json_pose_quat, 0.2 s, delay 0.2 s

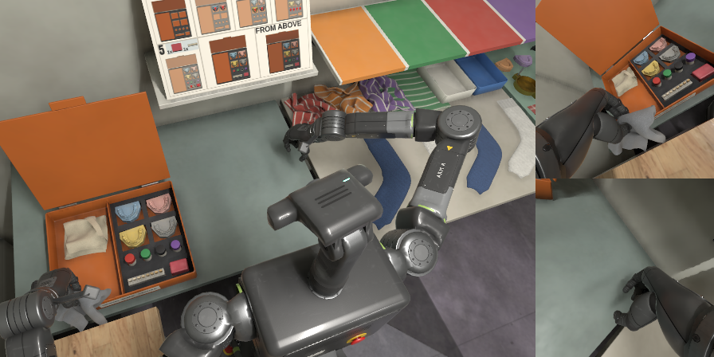R 486 -173 898, -10 0 -100, 90 42 -9, 25, tips 14 19 124, 15 74 125, 6 44 74, -10 40 66, -21 39 59. L 216 502 979, -14 0 -99, -99 1 14, 1, tips 14 -40 123, 22 -56 124, 4 -56 125, -13 -52 122, -28 -53 109. Base. Camera -114 215 1901, 46 -23 -86, -34 -94 7
{"right": {"position": [0.486, -0.173, 0.898], "rotation": [0.042, -0.536, -0.843, 0.027], "gripper": 0.025, "thumb": [0.014, 0.019, 0.124], "index": [0.015, 0.074, 0.125], "middle": [0.006, 0.044, 0.074], "ring": [-0.010, 0.040, 0.066], "little": [-0.021, 0.039, 0.059]}, "left": {"position": [0.216, 0.502, 0.979], "rotation": [0.049, 0.703, -0.708, -0.048], "gripper": 0.001, "thumb": [0.014, -0.040, 0.123], "index": [0.022, -0.056, 0.124], "middle": [0.004, -0.056, 0.125], "ring": [-0.013, -0.052, 0.122], "little": [-0.028, -0.053, 0.109]}, "base": [0.000, 0.000, 0.000]}

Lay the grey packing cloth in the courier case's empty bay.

{"right": {"position": [0.485, -0.173, 0.899], "index": [0.015, 0.075, 0.125], "middle": [0.006, 0.044, 0.075], "little": [-0.021, 0.040, 0.059]}, "left": {"position": [0.193, 0.505, 0.964], "rotation": [0.060, 0.702, -0.708, -0.058], "gripper": 0.000, "thumb": [0.017, -0.053, 0.118], "index": [0.021, -0.048, 0.121], "middle": [0.004, -0.052, 0.123], "ring": [-0.012, -0.052, 0.122]}}
